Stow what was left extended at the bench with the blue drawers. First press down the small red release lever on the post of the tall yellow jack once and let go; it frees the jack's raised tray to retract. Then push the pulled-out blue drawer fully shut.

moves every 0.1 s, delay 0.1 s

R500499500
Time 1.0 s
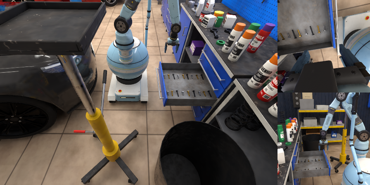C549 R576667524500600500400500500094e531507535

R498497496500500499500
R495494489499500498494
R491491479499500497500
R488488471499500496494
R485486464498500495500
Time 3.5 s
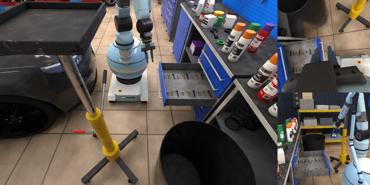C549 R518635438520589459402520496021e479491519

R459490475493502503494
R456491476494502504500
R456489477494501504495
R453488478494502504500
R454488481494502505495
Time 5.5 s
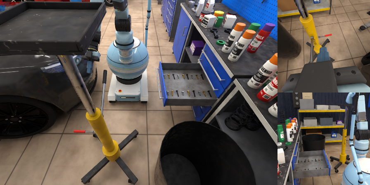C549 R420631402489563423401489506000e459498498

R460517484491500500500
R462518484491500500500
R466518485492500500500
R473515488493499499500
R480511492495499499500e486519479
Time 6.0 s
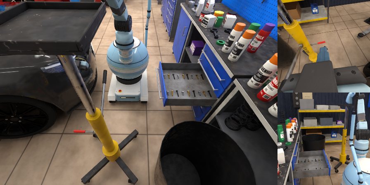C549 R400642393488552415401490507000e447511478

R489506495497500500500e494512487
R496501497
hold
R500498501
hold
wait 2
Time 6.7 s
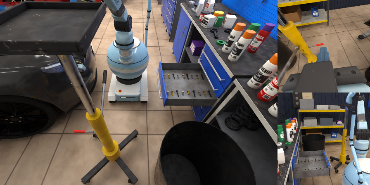C549 R396644391489549413401491507000e443516472

R500497501
hold
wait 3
R500500499
R501503495500499500500
R501507490499498500500
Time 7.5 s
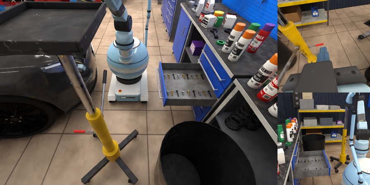C549 R396645390490549413401491507000e443517472

R502512485499497500500e489513488
R502516481499496500500e484517486
R503519477498495500500e481521483
R504523474497495500500e479526481
R504527472497495500500e476529480
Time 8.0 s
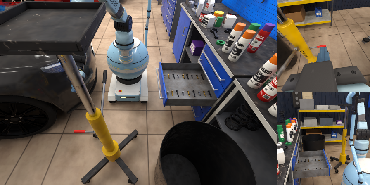C549 R397653380495546412400491500000e437524466

R505529471496495499500e474533480
R505530470496495498500e472536481
R505530470495496498500e470537483
R504529471494497498500e469539486
R503527473494497497500e468540488
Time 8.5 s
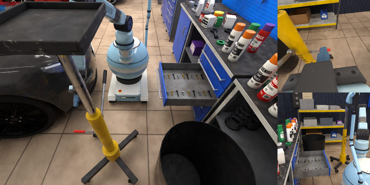C549 R400669364504540408400493493000e423541455

R501524475493498497500e469539491
R500522477493499497500e471539493
R499519479493500497500e473537495
R497515482494500497500e476533498
R496512486494501498500e479529499
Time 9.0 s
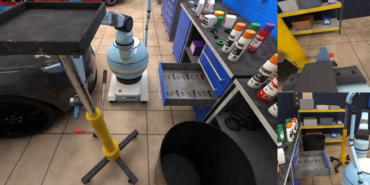C549 R400682351507528404400497492000e408562451

R495510489495501498500e483525500
R496507492496501498500e486520501
R498503495e491513501
R498501497498500500500
R499499499499500500500
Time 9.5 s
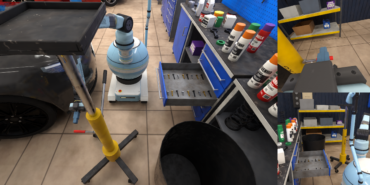C549 R398687346507521403400500493000e400573451

hold
hold
hold
R501501497
R501504492
R500508487
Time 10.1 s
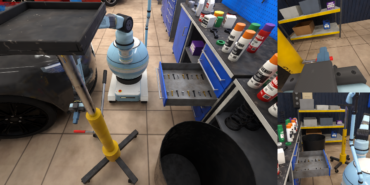C549 R398687345507521402400500493000e399574450

R500510485
R501513485
R501514487
R501512490
R501509494
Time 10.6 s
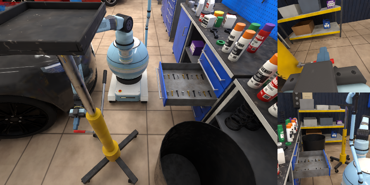C549 R399694338507521402400500493000e401583447

R500504497
R500501500
hold
hold
hold
R500500500
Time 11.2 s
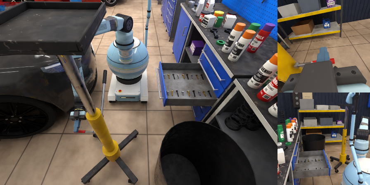C549 R399697336507521402400500493000e401587446

R500501500
R500502501
R499501501
R500502501
R500502501
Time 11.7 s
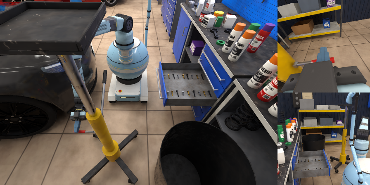C549 R399699336507521402400500493000e401588445

R500502500
R500502500
R500502501
R500502501
R500502500
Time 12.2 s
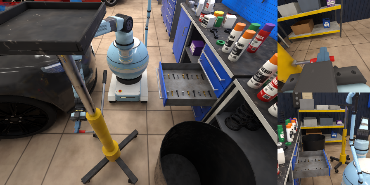C549 R399700336507521402400500493000e401590445

R500502500
R500502501
R499502501
R500502501
R500502501
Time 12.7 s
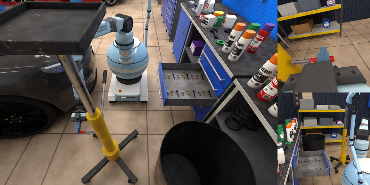C549 R399702336507521402400500493000e401592445

R500503501
R500503501
R501503501
R501503501
R501503500
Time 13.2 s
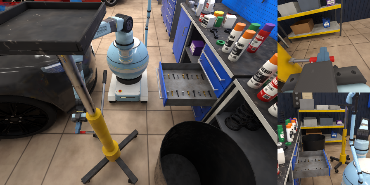C549 R399704336507521402400500493000e401593444

R500502501
R500502501
R500502501
R500503501
R500503500
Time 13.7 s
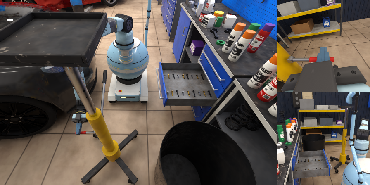C549 R399706336507521402400500493000e401595444

R500503500
R501502500
R501502500
R501503501
R501503501
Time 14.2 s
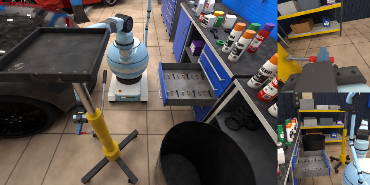C549 R399708336507521402400500493000e401597444

R501503501
R501503501
R501503501
R501502501
R501502501
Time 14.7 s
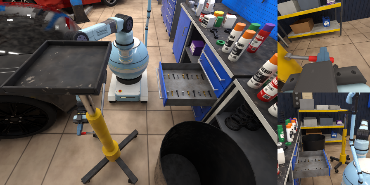C549 R399710336507520402400500493000e401598443

R501503501
R501503501
R501503501
R501503501
R501504501
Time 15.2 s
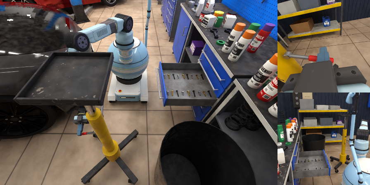C549 R400711336507520402400500493000e401600443

R501504500
R501504500
R501503501
R501503500
R500504500
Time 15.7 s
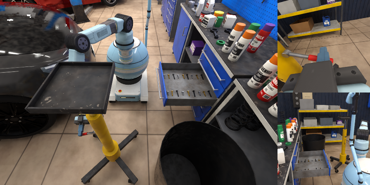C549 R400713336507520402400500493000e402601443

R500504500
R500503500
R501504500
R501506500
R500499500500500500500
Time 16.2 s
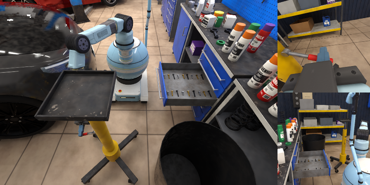C549 R400714336507520402400500493000e402603443

hold
hold
hold
hold
hold
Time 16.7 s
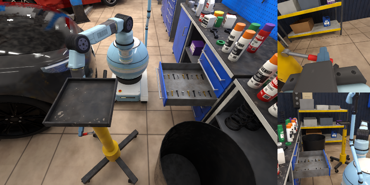C549 R400714336507520402400500493000e402603443

hold
hold
hold
hold
hold
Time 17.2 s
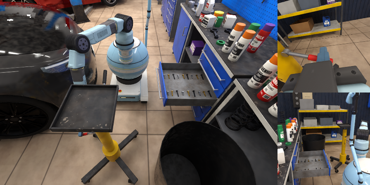C549 R400714336507520402400500493000e402603443

hold
hold
hold
hold
hold
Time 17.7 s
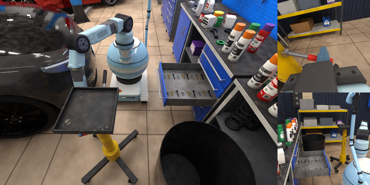C549 R400714336507520402400500493000e402603443

hold
hold
hold
R500500501
hold
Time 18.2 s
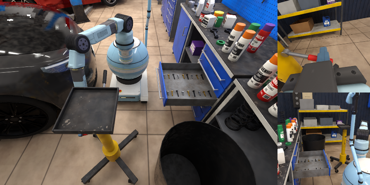C549 R400714336507520402400500493000e402603443

hold
hold
hold
hold
hold
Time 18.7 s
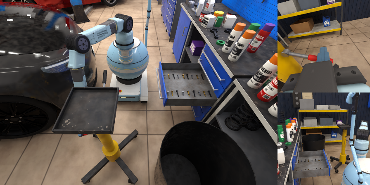C549 R400714336507520402400500493000e402603443

hold
hold
hold
R499495501501500500500
R498490502
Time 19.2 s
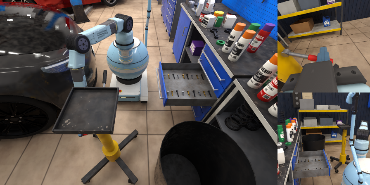C549 R400713336507520402400500493000e402602443

R498484502
R499482502
R499479501
R498477500
R499477500
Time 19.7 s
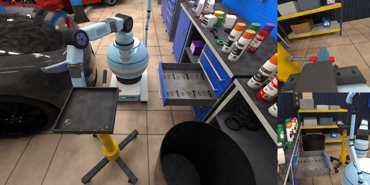C549 R399705336507521402400500493000e401595444

R499478500
R499480500
R499482502
R499484509500501500500
R499484518
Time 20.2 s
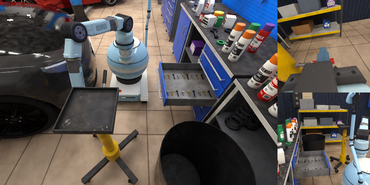C549 R399696336507521402400500493000e401586446

R498481528501501500500
R497477534502501500500
R497474537503502500500
R497474538504502500500
R498473538505502500500
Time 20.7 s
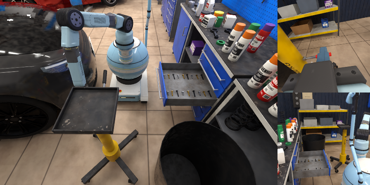C549 R397685353504524403400500496000e399571452

R499473537506502500500
R499472536506502500500
R499472535506502501500
R498470534506502501500
R498468532507502501500
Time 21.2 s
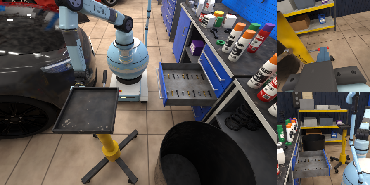C549 R396671372499534406400500500000e402548463

R498466530507502502500
R501465528507502502500
R503464527507502502500
R506462526508502502500
R510464525508502502500
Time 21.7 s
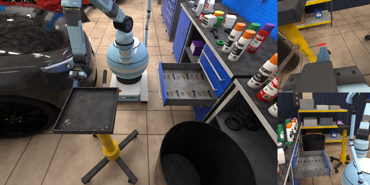C549 R397652389494547412400496504000e414521481

R515466524508502502500
R522469521507501501500
R529470519507500500500
R533473517507500500500
R536475515507500499500
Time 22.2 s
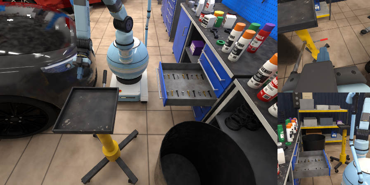C549 R407637399492557418400493505000e428506494

R537480514507499499500
R538482514506498499500
R539484513505498499500
R541486513505497499500
R543489512504496499500
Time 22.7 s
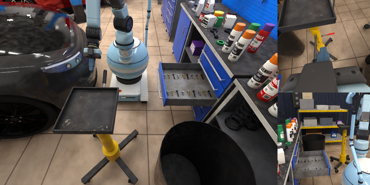C549 R428628407494566425400494502000e443496508

R545492511503495498500
R546496510503494498500
R545498509503493499500
R546501509503492499500
R546502509502492498500
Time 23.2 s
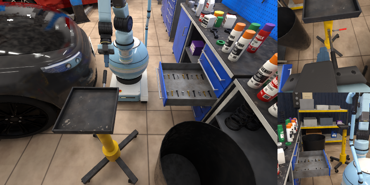C549 R452625412503570429400496492000e453492516

R546504509501492498500
R544504508501492498500
R537504506501492499500
R527503505501494499500
R515502503
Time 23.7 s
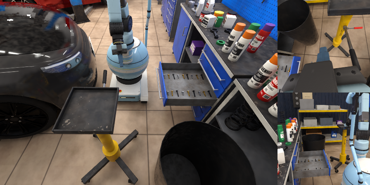C549 R473628416515572432403499478000e458492516

hold
R501499501
hold
hold
R500499500500499500500
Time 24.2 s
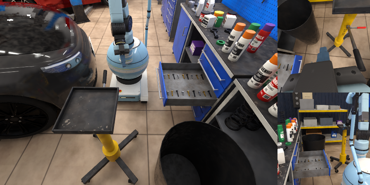C549 R476628417516572432403500476000e458492515

R501500500
R502502499500498500500
R505504498499497500500
R506507497499496500500
R508509496499495501500
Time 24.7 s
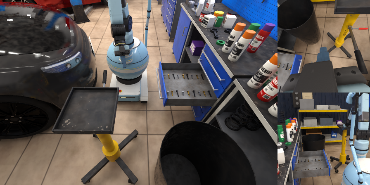C549 R478631416519571433404499472000e457493512

R509511495499494501500
R511512496499493501500
R513515496498492500500
R515517496498491500500
R517519496498490500500e499513471
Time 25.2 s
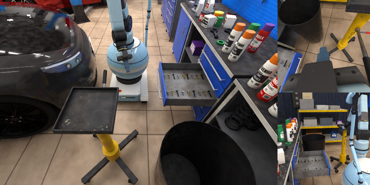C549 R483638414526570434408498461000e455496503

R519520497498489500500e502515469
R521523498498488500500
R522525500497488500500
R523527502497488499500e502522464
R525528504497487499500e505524463
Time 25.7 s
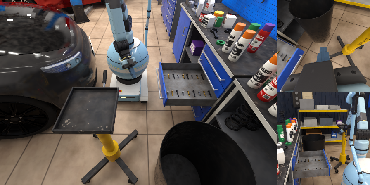C549 R494651413540567438418495443000e455505486

R526529506497486499500e505526463
R527529509497486498500e506529463
R528530511497486497500e507531463
R529531514497486497500e509533463
R528531517497486497500e510535465
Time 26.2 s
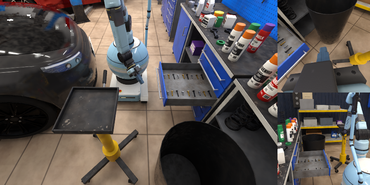C549 R508667417557563447435494424000e459519466

R527530520497486496500e512536466
R527530523498486495500e514538468
R526530526498486495500e514540469
R525529528498487495500e515540471
R524527530498488494500e516541474
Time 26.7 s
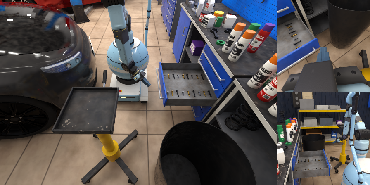C549 R524686430575554462458495409000e467543446

R522526531498488494500e517541476
R520524532498488494500e517541479
R518522533499489494500e517540482
R515521534500490494500e518540484
R513519533500490494500e517539486
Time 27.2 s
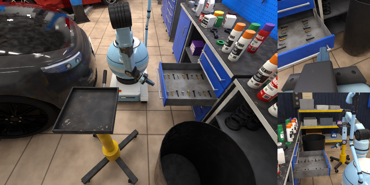C549 R533698445586546476475496403000e475560437

R512517533500491493500e516538488
R510515531500492494500e516536490
R508514530500493494500e515534492
R506511528500494495500e514531494
R505510526500494495500e513528495
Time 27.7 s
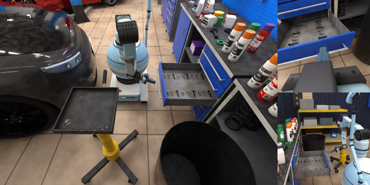C549 R539707462593535490490498401000e484579431

R504508524501495495500e511526496
R503507521501496496500e509523497
R502505519500496497500e509519498
R501504515500497497500e508517499
R501503512501498497500e506514499
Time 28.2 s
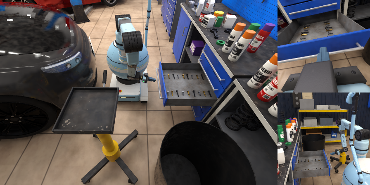C549 R540711473596528498498499400000e489592429

R501502509501498498500
R500500506
hold
R500499501
hold
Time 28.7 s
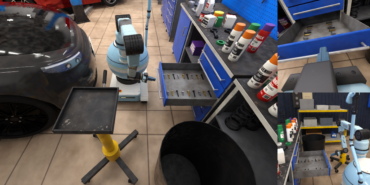C549 R540712477597526500500500400000e491596429

hold
hold
hold
hold
hold
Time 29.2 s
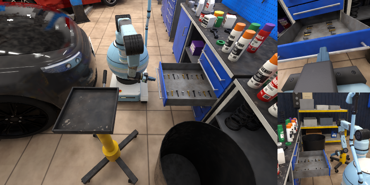C549 R540712477597526500500500400000e491597429

R503503501
R507508502
R513512503
R518513503
R521511503e516512503
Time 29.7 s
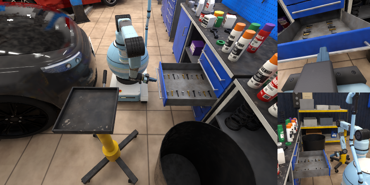C549 R544716477597526500500500400000e493600429

R521507502e517508504
R519503502
R514501501
R508499501
hold
